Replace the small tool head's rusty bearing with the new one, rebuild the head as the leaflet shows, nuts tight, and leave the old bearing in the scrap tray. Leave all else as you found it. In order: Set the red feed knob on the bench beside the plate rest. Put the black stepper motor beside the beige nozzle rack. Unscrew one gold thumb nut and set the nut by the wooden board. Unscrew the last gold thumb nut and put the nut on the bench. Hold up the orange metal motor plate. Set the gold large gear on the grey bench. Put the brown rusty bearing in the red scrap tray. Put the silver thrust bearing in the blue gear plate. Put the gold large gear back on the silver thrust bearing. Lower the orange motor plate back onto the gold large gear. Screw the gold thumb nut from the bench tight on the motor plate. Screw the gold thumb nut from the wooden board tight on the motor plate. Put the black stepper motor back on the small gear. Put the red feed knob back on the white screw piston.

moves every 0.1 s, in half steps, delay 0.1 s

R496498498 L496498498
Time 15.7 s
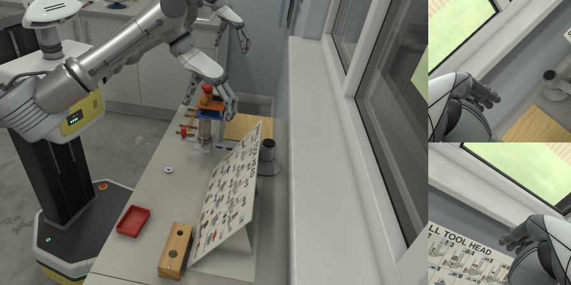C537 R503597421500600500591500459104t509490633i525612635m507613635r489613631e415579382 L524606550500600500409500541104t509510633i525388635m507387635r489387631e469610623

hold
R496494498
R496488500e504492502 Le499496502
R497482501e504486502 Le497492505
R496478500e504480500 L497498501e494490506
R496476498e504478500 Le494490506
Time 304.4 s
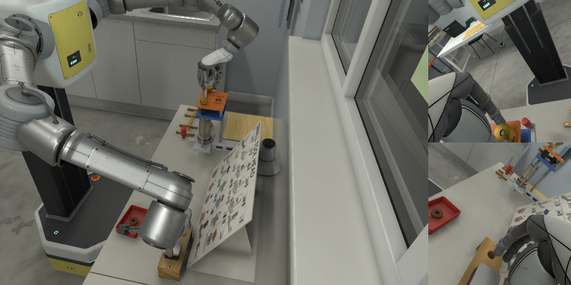C537 R483670374500600500519500598058t513514634i525588636m507588635r489543572e411582380 L504627507499600499597501523012t515470634i517432636m507451567r489453560e486569584

hold
L500500504504496497500i500499500
L498500504503474499500t500501500i500499500
L498500504501450498500t500503500i500497500e499496540
L499498506500420500500t499505500i500494500m500501504r500501503
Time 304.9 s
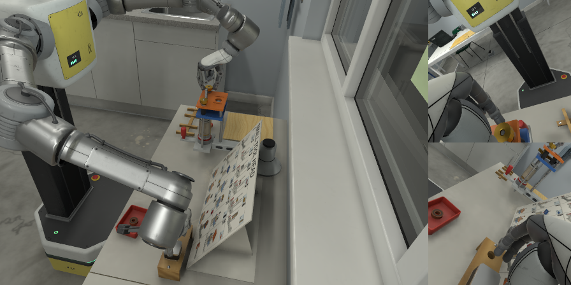C537 R483670373500600500519500598058t513514634i525588636m507588635r489543572e411582380 L504628506499600500598500521015t515472634i517430636m507451567r489453560e486569582

L499498506498396499500t499503500i499495500m500502507r500503506e486474594
L499498506498386499500t500501500i499498500m500502508r500503507
L498496504498384499500t500499500m500501507r500502507e472450591
L497496501496392498500m499500505
L497498501496402498500t500499500r500500503e469420540
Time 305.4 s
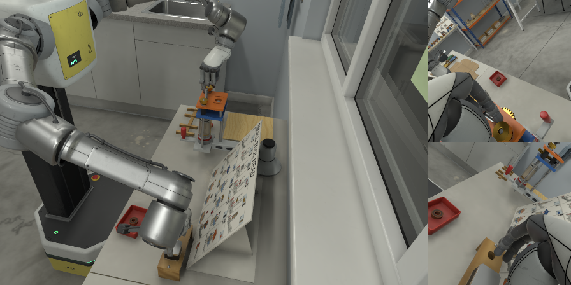C537 R483670374500600500519500598058t513514634i525588636m507588635r489543572e411582380 L504628507500600502547498588020t514475634i516425636m507453576r489456568e482561604

L496498503496414498500m500499502e468402510
L499496502496428498500
L496496503496438498500e482444491
L494498503498440499500m500500501
L491500504498430499500
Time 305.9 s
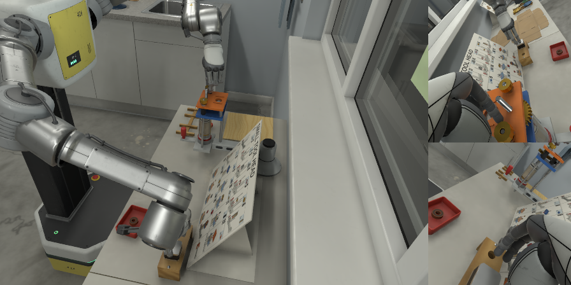C537 R483670373500600501519499598058t513514634i525588636m507588635r489543572e411582380 L505628507499600501476499597019t514474634i516425636m507453580r489456571e475540608

L495500504498410499500
L499498502497394496500e523540474
L499496497497386496500
L497496496499384497500e525500407
L498498499501382498500
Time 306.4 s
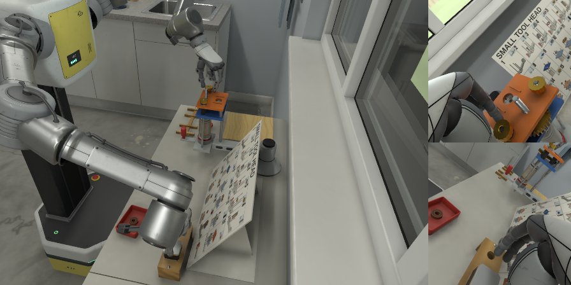C537 R483670374500600500519500598058t513514634i525588636m507588635r489543572e411582380 L504628507499600499412499548019t514474634i516425636m507453580r489456571e479548605

L499496502504382497500e515488379
L499496502504382497500
L497496501504390497500e503496388
L497496501503406499500
L496496503503432499500
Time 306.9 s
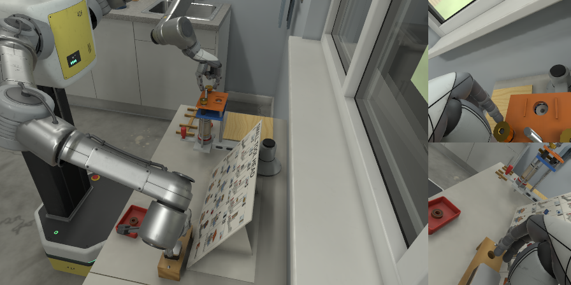C537 R483670373500600500519500598058t513514634i525588636m507588635r489543572e411582380 L504628507500600499414499449019t514474634i516425636m507453580r489456571e482546579

L496498503503464499500
hold
hold
Lt500497500i500505499
Lt501495500i500507499
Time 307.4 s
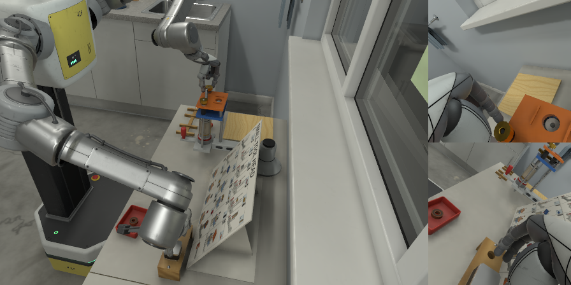C537 R483670374500600500519500598058t513514634i525588636m507588635r489543572e411582380 L504628507501600500434500425019t514474634i516425636m507453580r489456571e482547571

Li500506500
Lt501496500i500499500
Lt501496500i500499500
Lt500499500i500504499
Lt500495498i501510498m500500498r500500499
Lt501490497i502515497m500500496r500500497
Lt501487496i503516496
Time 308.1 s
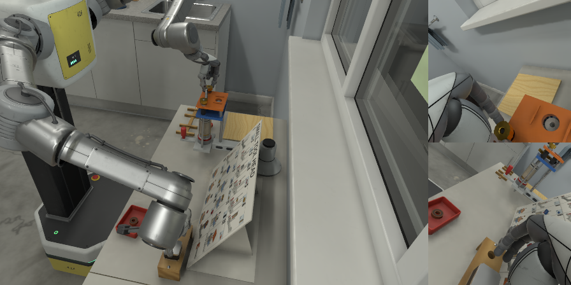C537 R483670373500600500519500598058t513514634i525588636m507588635r489543572e411582380 L504628506501600500434500425011t515469634i516429635m507453580r489456571e482547571

Lt501487497i502515496m500500497r500500497
Lt501486497m500500497r500500497
Lt501487497m500500497r500500497
Lt501487496m500500497r500499497
Lt501487496m500500497r500499497
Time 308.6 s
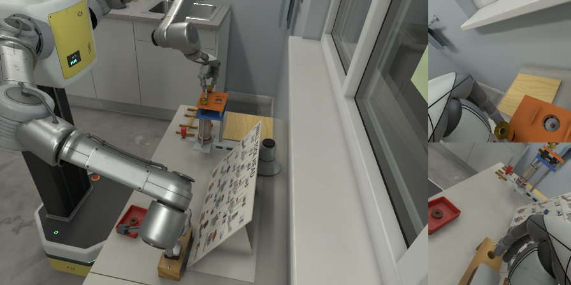C537 R483670374500600500519500598058t513514634i525588636m507588635r489543572e411582380 L504628507501600500434500425010t516468634i516430636m507453574r489456566e482547571

L498498504500510500500t501487496m500500497r500499497
L498498504500532500500t501487496m500500497r500499497
L498498504500560500500t501487496m500500497
L498500504499588502500t501487496m500499497r500499498e501498571
L498500504499608502500t501487496r500499499
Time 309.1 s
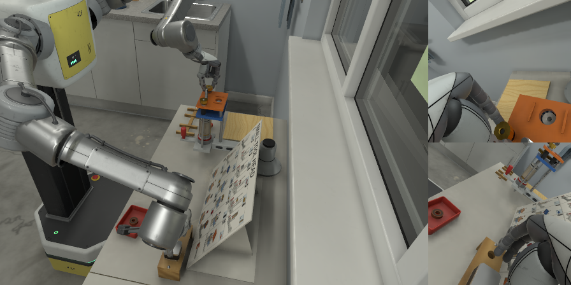C537 R483670373500600501519499598058t513514634i525588636m507588635r489543572e411582380 L504628507501600500419501442010t516468634i516430636m507452569r489455561e482547576

L496498503497616501500t501487497e494508610
L496498503497618501500t501487497
L496500503497618501500t501487497e483516609
L496500503497616501500t501487496
L496500503497616501500t501488496
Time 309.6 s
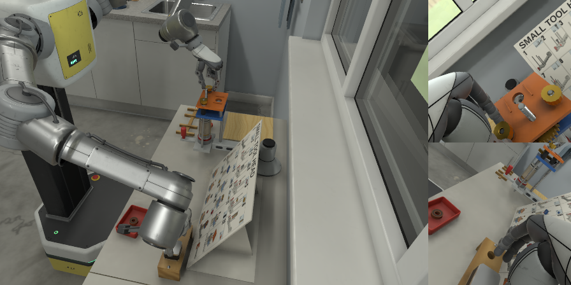C537 R483670374500600500519500598058t513514634i525588636m507588635r489543572e411582380 L504628507500600501408500538011t516468634i516430636m507451568r489454560e480548601

L496500503496606503500t501488496e479472532
L496500503496582503500t500488497e480444494
L496498503496560503500t500488497
L498498504499552502500t500488497e490446459
L499500502500550500500t500488497e505494478
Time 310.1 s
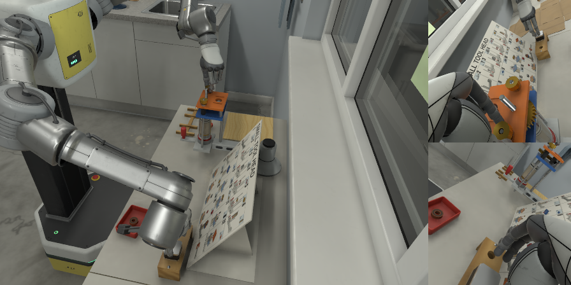C537 R483670373500600500519500598058t513514634i525588636m507588635r489543572e411582380 L504628507500600500466500594011t516468634i516430636m507451568r489454560e474538608

L499500502500558500500t500488496e526570511
L498500504500568500500t500487496e536614521
L497500505501576503500t500486496
L496498503501590503500t500487497
L496498500501606503500t500487497e537586431
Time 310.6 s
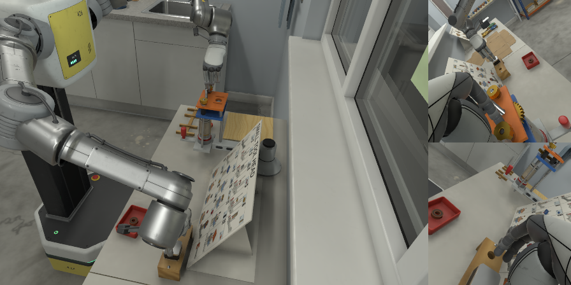C537 R483670374500600500519500598058t513514634i525588636m507588635r489543572e411582380 L504628507501600500521500598011t516468634i516431636m507452567r489454560e479552608

L496500503501614503500t500487497
L496500503502616501500t500486496e527544385
L496498503502604501500t500486496
L496498503504588500500t500488497i502512497
L498498504504556500500t500495499i501505499
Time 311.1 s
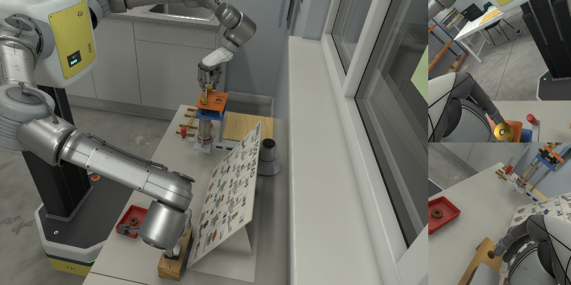C537 R483670373500600500519500598058t513514634i525588636m507588635r489543572e411582380 L504628507500600498592501539011t515469634i516431636m507452567r489454560e486566588

L498498504503526499500t500499500i500499500
Lt500501500
L498500504503498499500i500499500
L499500502503480499500i500499500
L499498502501456498500t500501500i500498500e499494531
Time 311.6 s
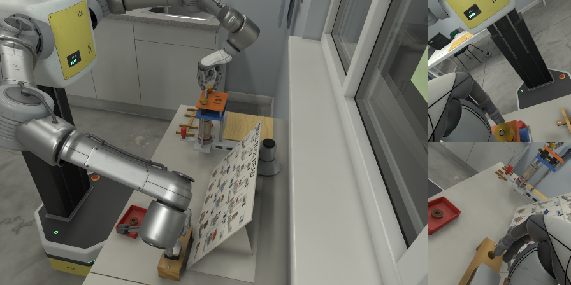C537 R483670374500600500519500598058t513514634i525588636m507588635r489543572e411581380 L504628507499600500599501514014t515471634i516430636m507452567r489454560e486568581

L498498504500426500500t500504500i500496500e493482564
L497498505500400500500
L499498506498386499500e480470602
L497496505496384498500t500499500i500498500m500501505r500502504
L497498505496394498500t500499500i500499500m500502508r500501506e470436570
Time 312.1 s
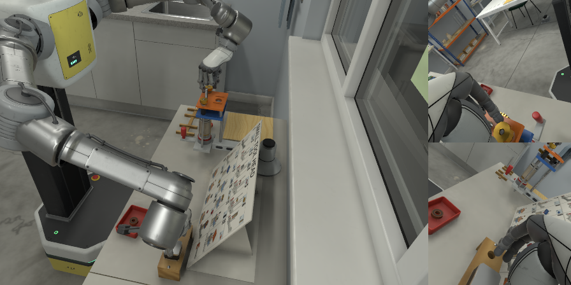C537 R483670374500600500519500598058t513514634i525588636m507588635r489543572e411582380 L504628506500600502567499574020t514475634i516426636m507452567r489454560e484563598

L496498503496406498500m500502508r500501507
L497496501496416498500m499500507r500501506e470412514
L497496501496428498500r500501505e471404487
L497496501496440498500e473410470
L494498503498448499500m500500501
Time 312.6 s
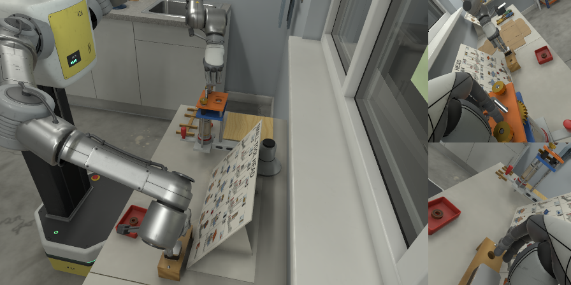C537 R483670374500600501519500598058t513514634i525588636m507588635r489543572e411582380 L505628507500600501491499600018t515474634i517425636m507453578r489456570e476541607

L493500505498450499500m500500501
L494502506498438499500e515552524
L500500504498414499500e520556509
L498498499498394499500
L497498496499386497500m500500501e527522437
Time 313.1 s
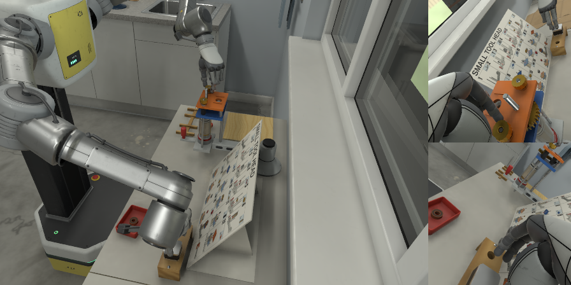C537 R483670374500600500519500598058t513514634i525588636m507588635r489543572e411582380 L504628507499600501439499579019t515474634i517424636m507453579r489456571e476542609

L496498498500384496500
L498498499502384496500e519488388
L499498502503384499500
L498496504503384499500e506490378
L496498503504390500500
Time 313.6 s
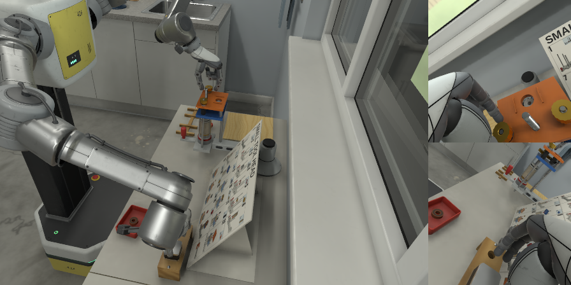C537 R483670373500600500519500598058t513514634i525588636m507588635r489543572e411582380 L504628506500600498401500488019t515474634i517424636m507454580r489456571e481544588

L496498503504404500500
L495498502504430500500
L495498502504464500500
Le497498480
hold
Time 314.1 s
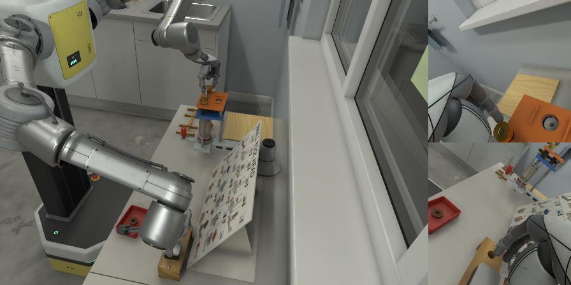C537 R483671373500600500519500598058t513514634i525588636m507588635r489543572e411582380 L504628506501600500434500425019t515474634i517424636m507454580r489456571e481544570

Lt501497500i500505500
Lt501495500i500506500
Lt501495500i500507500
Lt501496500i500502499
L498498504t501496500
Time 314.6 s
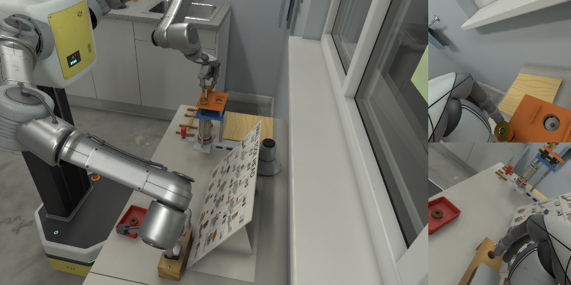C537 R483670373500600500519500598058t513514634i525588636m507588635r489543572e411582380 L504628506500600501434501425012t515470634i516428636m507454580r489456571e481544569

Lt500498499i500507498
Lt500493498i501513498m500500497r500500498
Lt501487496i502517496r500500497
L496498503498510499500t501486496i503517495m500500496r500500497
L497498501498532499500t501486496m500500497r500500497
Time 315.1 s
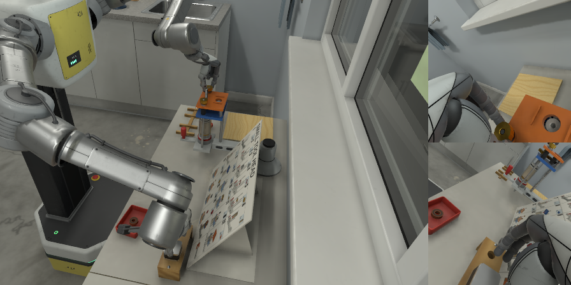C537 R483670374500600500519500598058t513514634i525588636m507588635r489543572e411582380 L504628507500600501433501425010t515469634i516431636m507453577r489456569e481544569

L499498502499562502500t501486496m500500497r500500497e502496544
L498498504499590502500t501487496m500500497r500500497
L496498503499608502500t501486496m500500497r500499497e501506596
L496500503498616499500t501486496m500500497r500499497e496512609
L496500503497618501500t501487496m500500497r500499497
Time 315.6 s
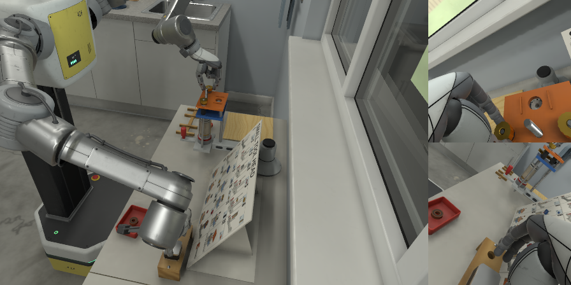C537 R483670374500600500519500598058t513514634i525588636m507588635r489543572e411582380 L504628507500600501401500486010t516468634i517431636m507453573r489455564e481543584

L496498503497616501500t501487496m500500497r500499497e485518610
L496500503497616501500t501487496m500499497
L496500503496618503500t501487496r500499499e479494566
L496500503496602503500t500487496
L496498503496572503500t500487497m500499499e486460497
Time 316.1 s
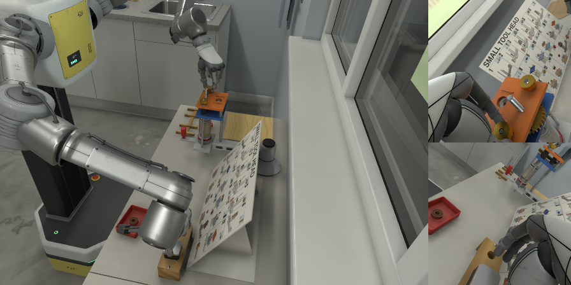C537 R483670374500600500519500598058t513514634i525588636m507588635r489543572e411582380 L504628507501600501439499579010t516468634i516430636m507452568r489454560e477544608

L495498502496546503500t500487497e486448475
L495498502499538502500t500487497
L498498504499536502500t500487496e486440445
L498498504500534500500t500487496e497470460
L498500504500536500500t500487496
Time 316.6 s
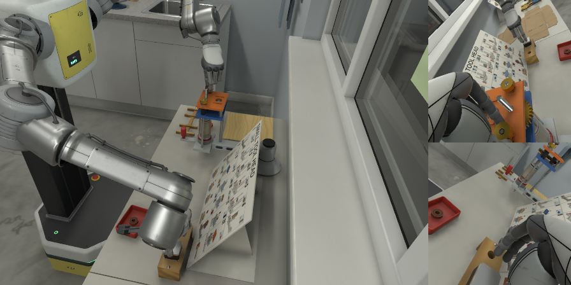C537 R483670373500600500519500598058t513514634i525588636m507588635r489543572e411582380 L505628507500600500477501597011t515468634i517431636m507451568r489454560e472531602

L496500503502552501500t501486496
L496500503502568501500t501486496
L495498504501578503500t501486496i502515496
L496498503501592503500t501486496
L496500503502608501500t501486496
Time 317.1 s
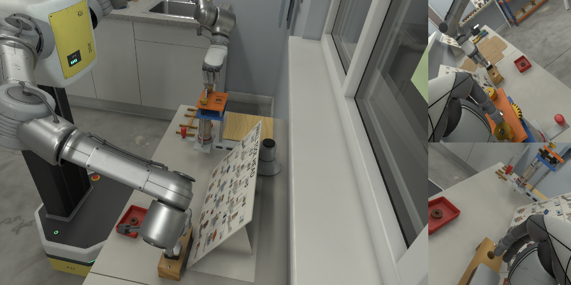C537 R483670374500600500519500598058t513514634i525588636m507588635r489543572e411582380 L504628507500600500531500595011t515468634i516431636m507451567r489454560e479549606

L496500503500616500500t501486496e534568402
L496500503502616501500t501486496
L497498501502602501500t501487496
L496498503504582500500t501490498i502511497e508516404
L498500504504548497500t500496499i500503499
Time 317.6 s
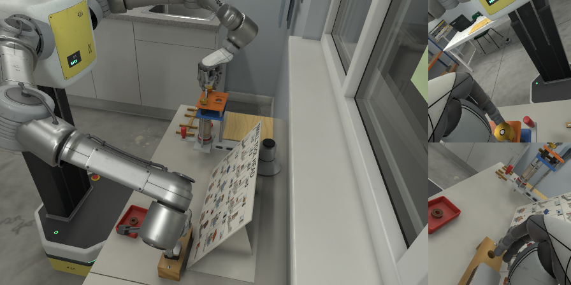C537 R483671373500600500519500598058t513514634i525588636m507588635r489543572e411582380 L504628506499600498596502529011t515469634i516432636m507451567r489454560e486566587

L498498504504520497500t500499500i500499500
Lt500499500i500498500
L498500504503498499500t500500499
L499500502t500500499i500499500
Lt500502500i500497500
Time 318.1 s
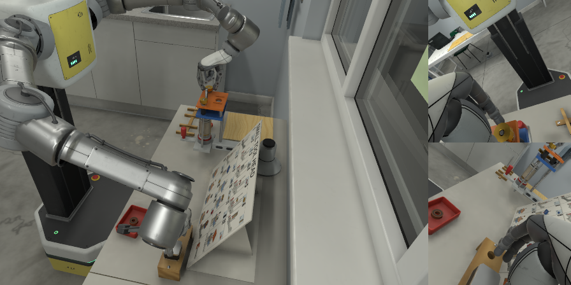C537 R483670374500600500519500598058t513514634i525588636m507588635r489543572e411582380 L504628507499600500599501515014t515471634i516430636m507451567r489454560e486566580

Lt499504500i499494500m500501503r500501503
Li500496500m500502506r500502506
L498498504500496500500t500502500m500500506r500503507
L498498504500478500500t500499501m500500507r500501506
L498498504498452499500r500500505
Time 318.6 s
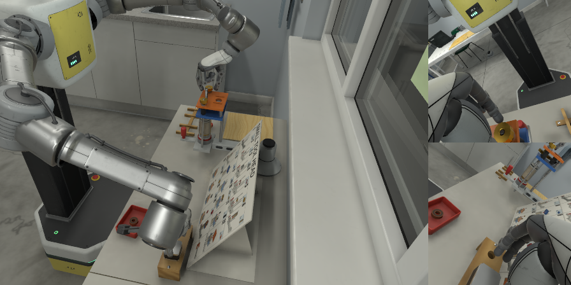C537 R483670373500600500519500598058t513514634i525588636m507588635r489543572e411582380 L504628507499600501598501517020t514475634i516425636m507452573r489457567e486566580

L498498504498420499500t500499500m500500502r500500503e494486571
L498498504498396499500m500500502
L497498505498386499500m500500502r500500501e478460597
L497498505498386499500
L498496504496396498500m500500502e468428560
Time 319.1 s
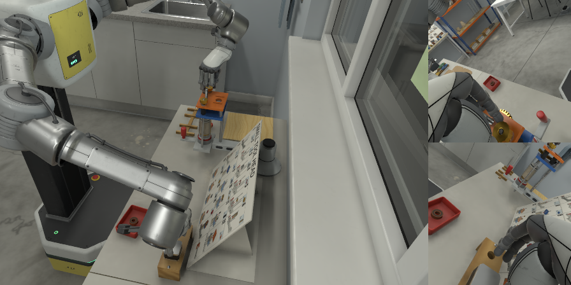C537 R483670374500600500519500598058t513514634i525588636m507588635r489543572e411582380 L504628507500600502556499583019t515474634i516424636m507453578r489456571e483560599

L497496501496408498500
L497496501496418498500
L497498501496432498500e468398474
L496498503496446498500e476424473
L494498503498452499500
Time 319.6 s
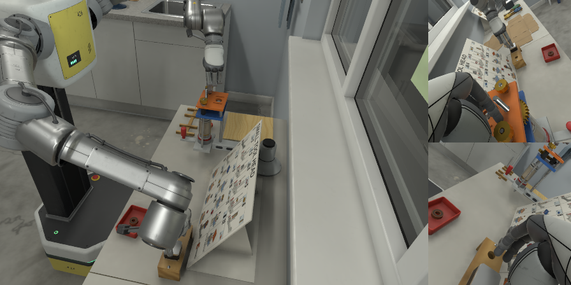C537 R483670373500600501519499598058t513514634i525588636m507588635r489543572e411582380 L505628507499600501485499599019t515474634i517425636m507453580r489456571e475537605

L494500503498452499500
L495502504498442499500
L498500504498418499500
L499498502498396499500e525548484
L496496498499386497500
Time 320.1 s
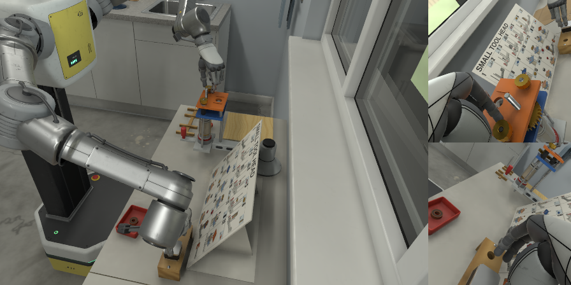C537 R483670374500600500519500598058t513514634i525588636m507588635r489543572e411582380 L504628507499600500432499574019t515474634i517425636m507453580r489456571e476542609

L497498496499384497500e523500410
L498500499501384498500
L499498502503384499500e513486378
L498498504504384500500
L496498503504388500500
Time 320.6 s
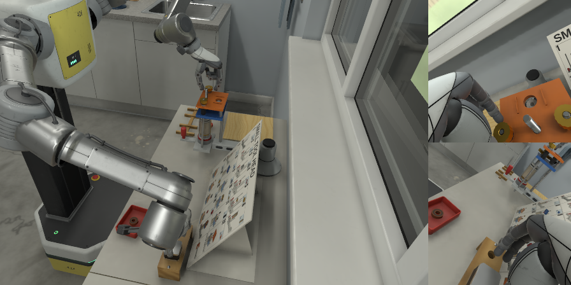C537 R483670373500600500519500598058t513514634i525588636m507588635r489543572e411582380 L504628507500600498402499479019t515474634i517425636m507453580r489456571e481543589

L495500502504402500500e500504402
L495498502504428500500
L495498502504462500500
hold
hold
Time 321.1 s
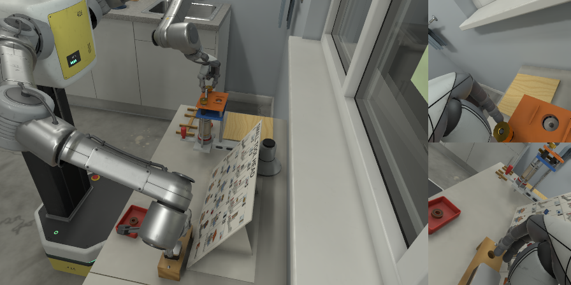C537 R483670373500600500519500598058t513514634i525588636m507588635r489543572e411581380 L504628506501600500434500425019t515474634i517425636m507453580r489456571e481543570

Lt501498500i500504499
Lt501496500i500506499
Lt501496500i500505500
Lt501496500i500501500
Lt501497500i500498500
Lt501497500
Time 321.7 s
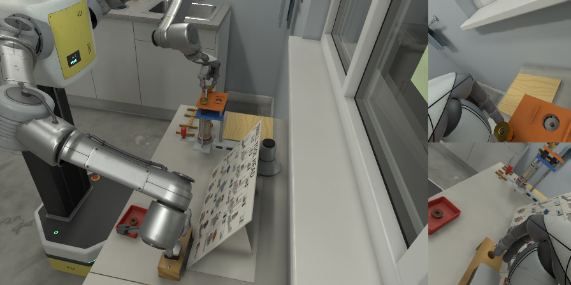C537 R483670374500600500519500598058t513514634i525588636m507588635r489543572e411582380 L504628506500600500433501425013t515470634i517428635m507453580r489456571e481543569

Lt500497499i500506499
L498498504t500492498i501512498m500500497r500500497
Lt501487496i502516496
Lt501487496i502514496m500500496r500500497
L496498503500508500500t501486496i502514496m500500497r500500497
L496498503500530500500t501486496m500500497r500500497
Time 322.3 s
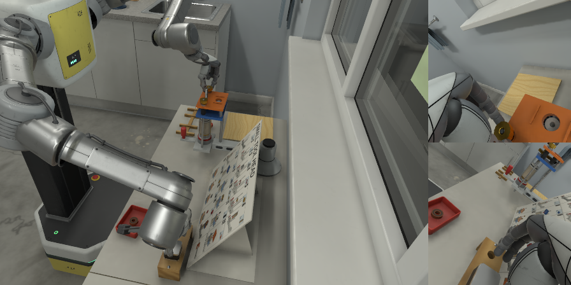C537 R483670374500600500519500598058t513514634i525588636m507588635r489543572e411582380 L504628507500600500433501426010t516468634i517430635m507453576r489456568e481543569

L498498504500556500500t501487496m500500497r500500497
L498498504497586501500t501487496m500500497r500499497e502500569
L498498504497608501500t501487496m500500497r500499497
L498498504497616501500t501487497m500500497r500499497e496510609
L498500504497618501500t501487497m500500497r500499497
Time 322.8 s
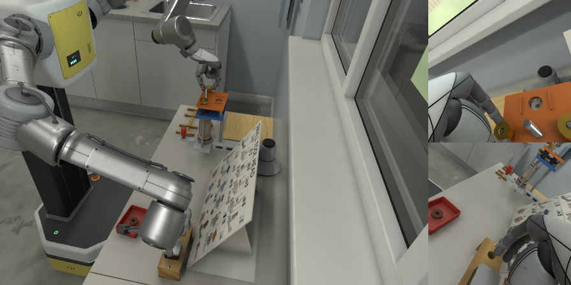C537 R483670374500600500519500598058t513514634i525588636m507588635r489543572e411582380 L504628507500600501401500485010t516468633i516430635m507453571r489455563e481543583

L496498503497618501500t501487497m500499497e486518608
L496500503497618501500t501487496r500499499
L496500503497616501500t500487496e478496567
L496500503497606501500t500487496
L496498503496576503500t500488497
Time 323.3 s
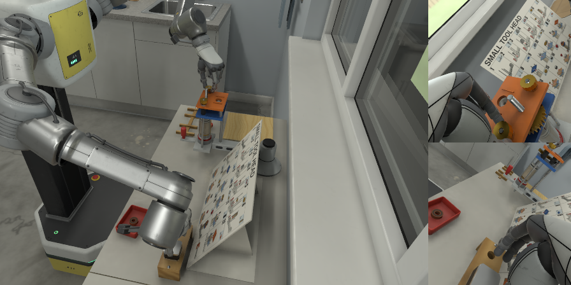C537 R483670374500600500519500598058t513514634i525588636m507588635r489543572e411582380 L504628507500600501437499577010t516467634i516430635m507452568r489454561e477544607

L496498503496552503500t500488497e486448475
L495500502499540502500t500488497e484432449
L499498502498536499500t500487497e486436441
L501498503498536499500t500487497e504494480
L499500502500540500500t500487496e524558519
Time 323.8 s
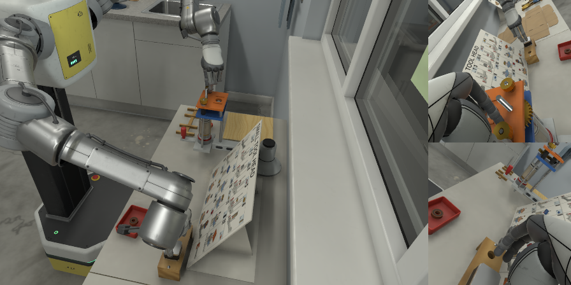C537 R483670373500600500519500598058t513514634i525588636m507588635r489543572e411582380 L504628507500600500477500597011t515468634i516430635m507452568r489454561e472530602

L496500503502556501500t501485495
L498500504502568501500t500487496
L496498503501578503500t500487496
L496498503501594503500t500487496e538602463
L496498503501610503500t500487496
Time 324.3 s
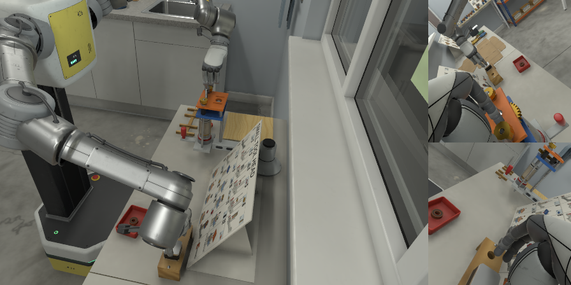C537 R483670374500600500519500598058t513514634i525588636m507588635r489543572e411582380 L504628507501600500533500594011t516468634i516430635m507452568r489454561e479551607

L496498503501618503500t500487497e533566400
L496498503503614504500t500487496
L496498503504600502500t500487496e515528390
L496498503504580502500t500491498i501510498
L496498503503548499500t500497499i500503499
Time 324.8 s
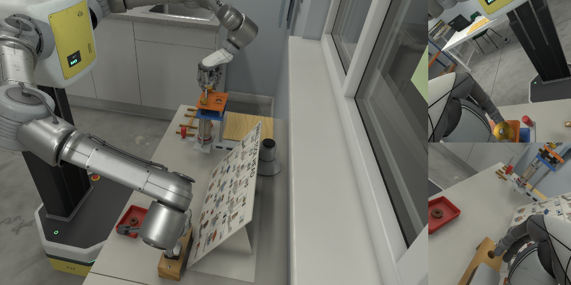C537 R483671373500600500519500598058t513514634i525588636m507588635r489543572e411582380 L504628507500600499596501528011t516468634i516431635m507452568r489454561e486565586

Lt500499500i500499500
Lt500500499
L498498504502494501500t500500499i500499500
L496498503502472501500t500501500i500499500
L498498504500448500500t500502500i500497500e498494542
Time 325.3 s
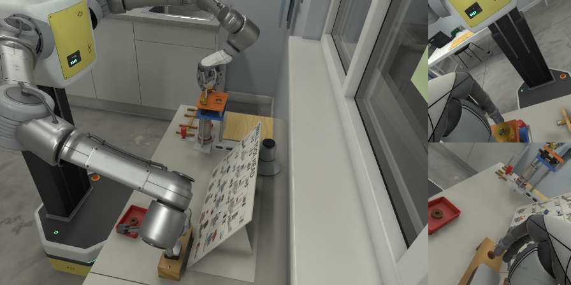C537 R483670374500600500519500598058t513514634i525588636m507588635r489543572e411582380 L504628506499600500598501517014t515471633i516429635m507452568r489454561e486567580

L497498505500418500500t500502500i500497500
L497498505500396500500e485474592
L497498505498384499500i500499500m500501502r500501502e477454594
L497496505496386498500i500499500m500501506r500502505
L498496504496396498500t500501501m499502508r500501506e468428560
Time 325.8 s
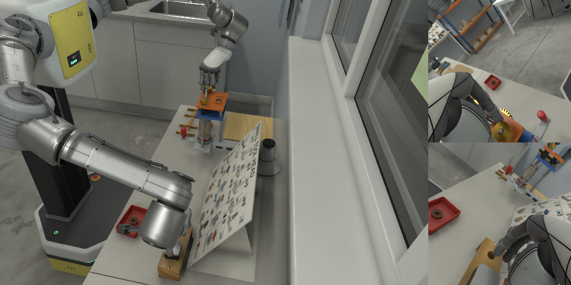C537 R483670374500600500519500598058t513514634i525588636m507588635r489543572e411582380 L504628507500600502554499584017t515473633i516426635m507452569r489455562e483560599

L497498501496408498500m499501507r500501506
L497498501496420498500m499500505r500501505e467400494
L497496501496436498500
L496496503498448499500m500499502r500500502e477430472
L494498503498454499500m500499502
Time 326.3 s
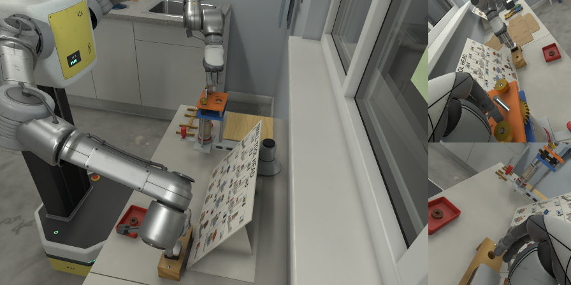C537 R483670373500600501519499598058t513514634i525588636m507588635r489543572e411582380 L505628506500600501484499599018t515474634i516425635m506454578r489457570e475536604

L493500505498456499500r500500501
L495500504498444499500
L498500504498416499500m500500501
L499498502498394499500e525550484
L498498499499384497500
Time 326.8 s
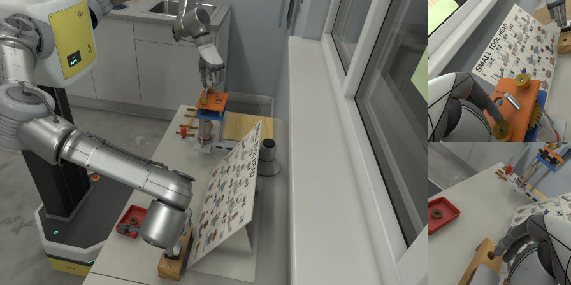C537 R483670374500600500519500598058t513514634i525588636m507588635r489543572e411582380 L504628507499600500433499574019t515474634i516425635m507453580r489457571e476542609

L497498496499384497500e523498410
L496498498501384498500
L497498501503384499500e513486378
L498498504503382499500
L496498503504388500500e502496386
